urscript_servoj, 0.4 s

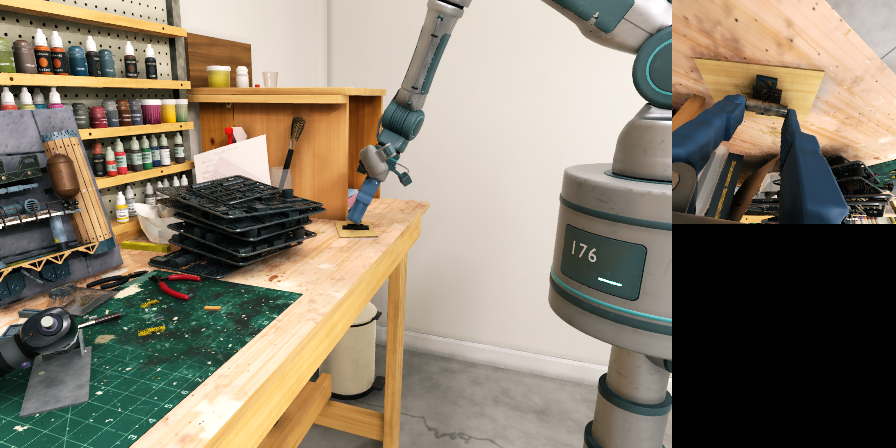R joints 62 49 110 -99 -19 69, 371 -481 41, 42 -12 -90, 47 88 10, 47. Torso joints 355. Camera 853 500 316, -39 -88 -26, -91 40 0
servoj([1.0887, 0.8494, 1.9148, -1.7228, -0.3256, 1.2062])
rq_move(121)
set_torso([0.355])

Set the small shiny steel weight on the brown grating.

servoj([1.0885, 0.8674, 1.9095, -1.6827, -0.3231, 1.1644])
rq_move(142)
